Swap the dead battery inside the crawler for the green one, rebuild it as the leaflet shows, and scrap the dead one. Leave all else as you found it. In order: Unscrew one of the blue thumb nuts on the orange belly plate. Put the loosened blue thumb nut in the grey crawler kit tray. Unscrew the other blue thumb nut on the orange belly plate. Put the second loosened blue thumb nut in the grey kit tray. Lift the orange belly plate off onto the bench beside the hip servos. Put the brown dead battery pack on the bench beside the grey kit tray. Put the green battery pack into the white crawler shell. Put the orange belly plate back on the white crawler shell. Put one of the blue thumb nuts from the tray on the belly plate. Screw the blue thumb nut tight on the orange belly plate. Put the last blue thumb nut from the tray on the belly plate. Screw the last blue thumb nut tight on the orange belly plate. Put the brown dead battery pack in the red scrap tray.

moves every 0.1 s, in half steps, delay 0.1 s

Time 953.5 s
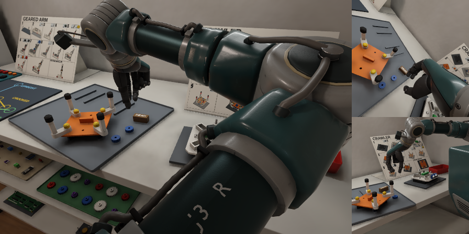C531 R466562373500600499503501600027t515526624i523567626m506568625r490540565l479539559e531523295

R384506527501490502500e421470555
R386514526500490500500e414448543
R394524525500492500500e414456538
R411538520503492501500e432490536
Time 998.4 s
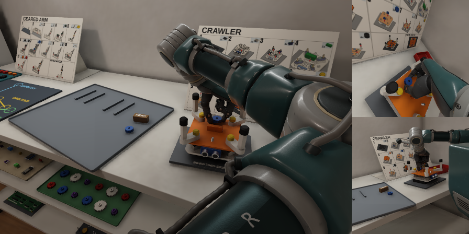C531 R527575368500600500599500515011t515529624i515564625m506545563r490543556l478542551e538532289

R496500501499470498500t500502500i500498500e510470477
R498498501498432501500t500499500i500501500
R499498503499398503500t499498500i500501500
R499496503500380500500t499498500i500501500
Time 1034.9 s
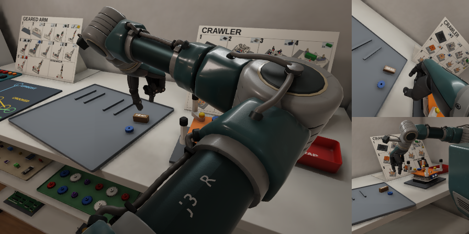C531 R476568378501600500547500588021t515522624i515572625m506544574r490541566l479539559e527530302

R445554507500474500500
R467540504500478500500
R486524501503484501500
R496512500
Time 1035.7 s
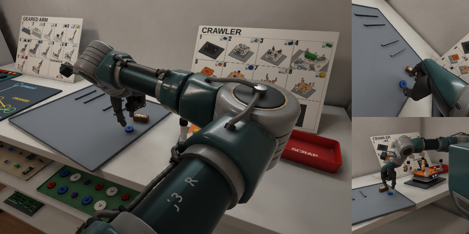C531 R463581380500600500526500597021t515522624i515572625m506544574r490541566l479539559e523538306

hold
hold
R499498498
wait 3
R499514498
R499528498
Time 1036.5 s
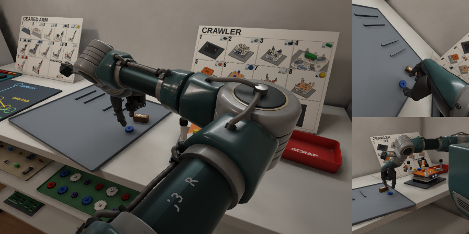C531 R463581380500600500526500597021t515522624i515572625m506544574r490541566l479539559e523538306

R497534499
R497530499
R497526499
R499520498
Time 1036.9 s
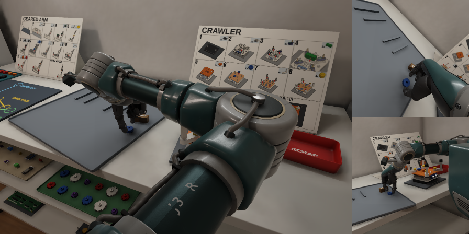C531 R463587380500600500526500597021t515522624i515572625m506544574r490541566l479539559e524541306

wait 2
R497500499
hold
Rt500502500i500498500
Rt500508500i500492500
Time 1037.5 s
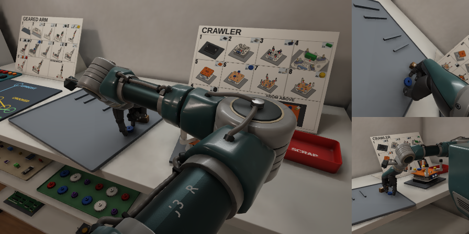C531 R463589380500600500526500597021t515522624i515572625m506544574r490541566l479539559e524543306

Rt500511500i500489500
Rt500511500i500489500
Rt500501500i500497499
Rt501505498i501493497m500500498r500500498l500501498
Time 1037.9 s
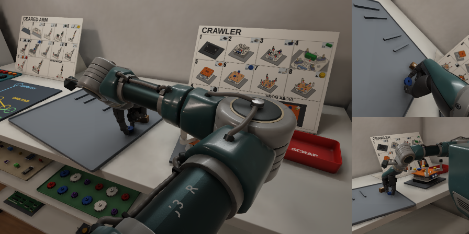C531 R463589380500600500526500597011t515528625i515565626m506544574r490541566l479539559e524543306

Rt501510496i502488495m500500497r500500497l501500497
Rt502512496l501500497
R499496498t501514496i502489497m500500497r500500497l501500497
R503480497m500500497r500500497
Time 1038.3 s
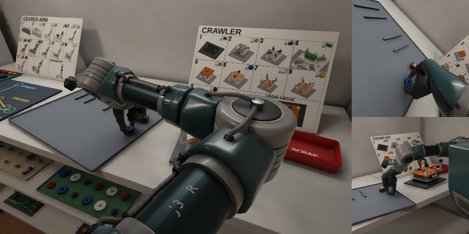C531 R463589380500600500526500597011t515528624i515564625m507544571r490540563l479539557e524543306

R512462493t501513497m500500497l500500498
R530442484m500500497r500500497l500500498e525470477
R549432472e542462460
R565426463t501512497m500500497r500500497l500501498e550462448
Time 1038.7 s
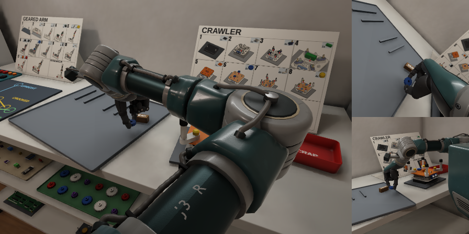C531 R467581378500600500526500597010t515529624i516564625m507544567r490540560l479539554e526539304

R572430459e552468441
R577434456m500500497r499501498e553476434
R579438456l500501499e550480431
R581442455e547482428
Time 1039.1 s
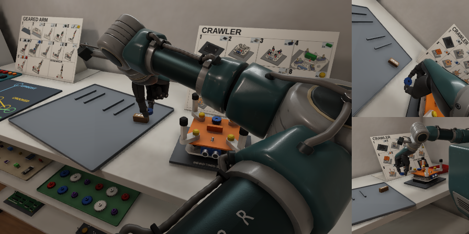C531 R485565368500600500526500597010t515529624i516564625m507544564r490541557l479540552e539531288

R583448454m500501499r500501499l500501499e543486425
R587456453e542494421
R588464452e538498418
R588480452r500501499
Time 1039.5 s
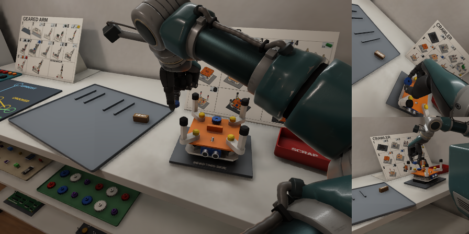C531 R501557360500600500526500597011t515529624i516564625m507545563r490542557l478541551e545529276

R584496456
R571518463
R555536470
R535554480
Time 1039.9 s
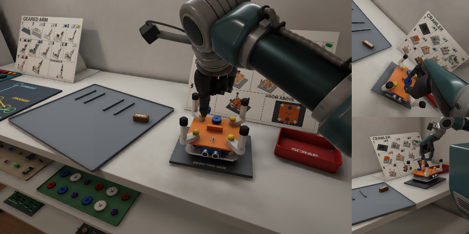C531 R517558351500600500526500597011t515529624i516564625m507545563r490542556l478541551e551532260

R519562488
R507554495
R501538497
R497518499
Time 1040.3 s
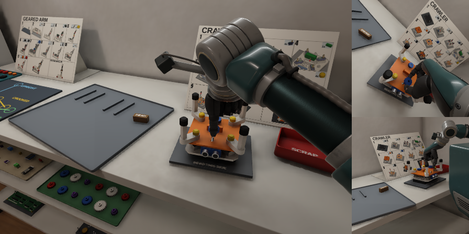C531 R521569348500600500526500597011t515529624i516564625m507545563r490542556l478541551e553539254

hold
R496500501
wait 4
R496498501
hold
hold
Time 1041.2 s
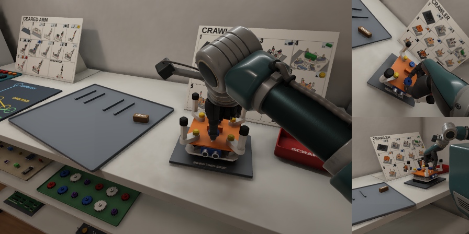C531 R521571349500600500526500597011t515529624i516564625m507545563r490542556l478541551e553541254

hold
R497502499
R497506499500504500500
R497508499
R496508501
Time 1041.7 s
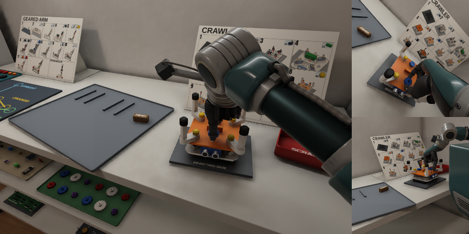C531 R521571349500600500528500596011t515529624i516564625m507545563r490542556l478541551e553541254

R496506501502506499500
R496506500502512499500e500496500
R497506499500522500500
R497508499500532500500
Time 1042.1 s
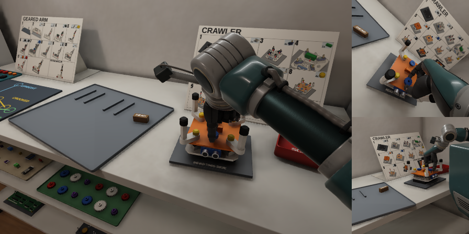C531 R521573349500600501533499594011t515529624i516564625m507545563r490542556l478541551e553541254

R497508499500548500500
R497510499498564501500
R497506499498584501500
R497502497500598500500e472466580
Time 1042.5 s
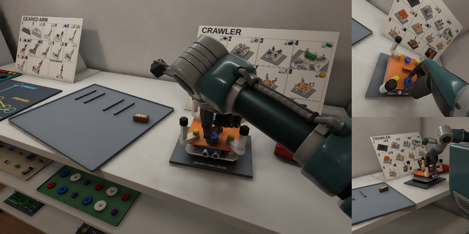C531 R521574348499600500565500576011t514529624i516564625m507545563r490542556l478541551e552540260

R495504498499604498500e465428579
R497502497499598498500e458408568
R497502497499566498500e468432543
R499502496
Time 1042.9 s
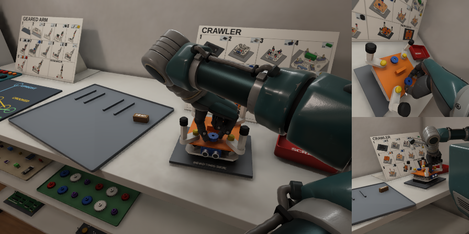C531 R521574348500600501598500518011t514529624i516565625m507545563r490542556l478541551e546528275

hold
hold
R497502499498488501500t501509498i501491498e501486491
R496502501498470501500t500503499i500497499e505472474
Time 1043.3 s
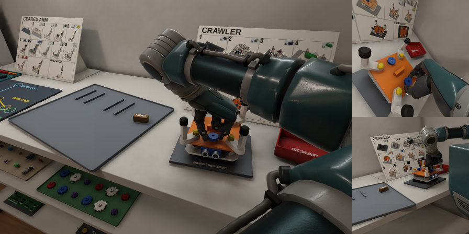C531 R521574348500600501599500513011t515529624i516564625m507545563r490542556l478541551e544524277

R498500501498432501500t500499500i500501500
R497498503500396500500t499498500i500501500
R498498501500378500500i501501500
R498496501500378500500t499498500i500502500
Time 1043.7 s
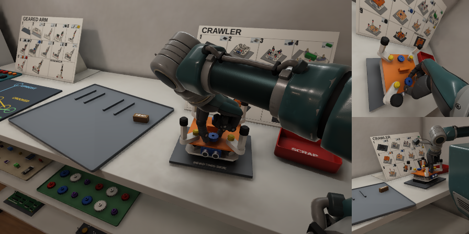C531 R521574348500600499572501570014t515527624i515567625m507545563r490542556l478541551e550524261

R496496501502386499500i500502500
R497496503502396499500
R499496503502402499500t500498500i500501500m500499505r500500503l500500503
R499496503503404501500m500499506r500499504l500499503
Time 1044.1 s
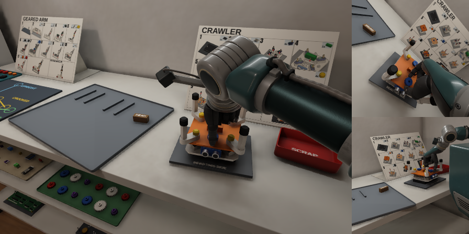C531 R521574348501600499513501599016t515526624i515568625m507545563r490542556l478541551e553530251

R499498503503406501500i500501500m500500506r500498507l501498506
R499500503501402502500m499500506r500499504e502552521
R496502501500396500500m500500502r500500503l500500503
R496504500500406500500m500500502r500500502l500500502
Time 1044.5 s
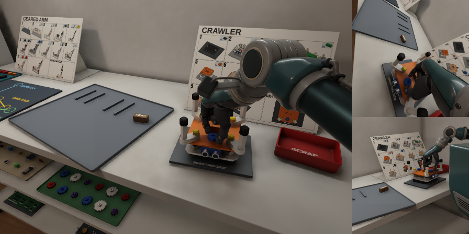C531 R521574349500600499448501585018t514524624i516570625m506544571r490541563l479539557e554537251

R496502500503446501500m500500502r500500502l500500502
Rr500500502
R499498498500498500500r500500502
Rm500500501r500499501
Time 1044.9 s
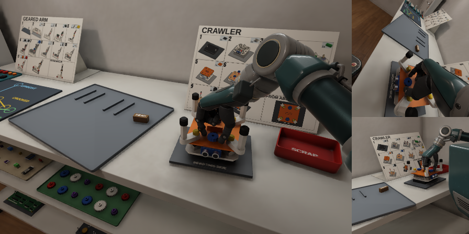C531 R521574349500600501422499563018t514524624i516570625m506544573r490541565l479539559e553543257

hold
Rt501503500i500496500m500500501
Rt501504500
R497500499499502498500i499496500
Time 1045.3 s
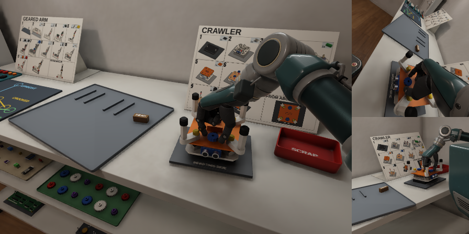C531 R521574349500600500422500563016t515525624i516568625m506544574r490540566l479539559e553542258

R497500499499506498500t500498500i500495500
R496500500500510500500t500502500i500497500
R496500500500516500500t501507499i501493498m500500498r500501498l500500498
R497500499500534500500t501511498i501491497m500500497r500500497
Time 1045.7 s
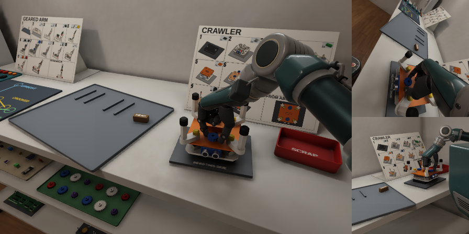C531 R521574349500600500426500567013t515526624i515564626m506544574r490540566l479539559e553542257

R498500501500566500500m500500497l501500497
R497500499500590500500t502512497i501490497m500500497r500500497e508508465
R497500499502600499500m500500497r500500497l501501498
R496500501502602499500t503513497i502489497m500500497l501501498
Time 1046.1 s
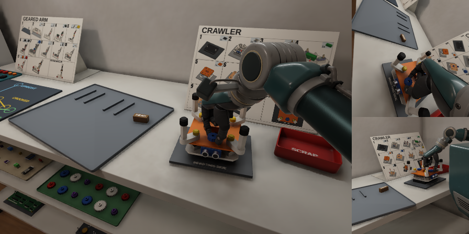C531 R521575349500600499465501594011t514528624i515563625m506544570r490540562l479539556e554541251

R496498500500602500500t503514496i502487496m500500497r500500497l500500498e498484512
R496500500500606500500t502516496i502486496m500500497l500500498
R496500500500610500500t503515496m500500497r500501497l500500498
R496500500500618500500m500500497l500501498
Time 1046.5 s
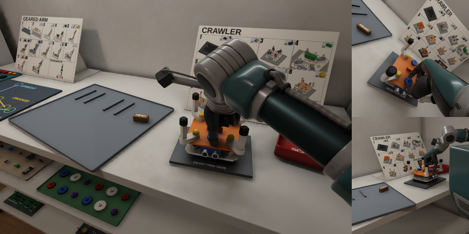C531 R521575348500600500537500593011t514528624i515563625m507544566r490540559l479540553e553539253

R495500498500624500500m500500497
R495500498500626500500m500501498r499501498l500501499e459444602
R495500498497614499500e452410586
R497498497497572497500e463428553
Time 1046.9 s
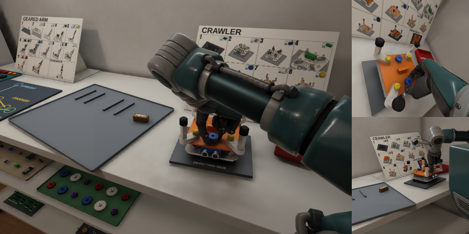C531 R521574348499600501594500533011t513528624i515563625m507545563r490541557l478541552e548533270

R497498497497530499500t505515496r500502499l500501499
hold
hold
R496498501500488500500t502511498i502490497e499484492
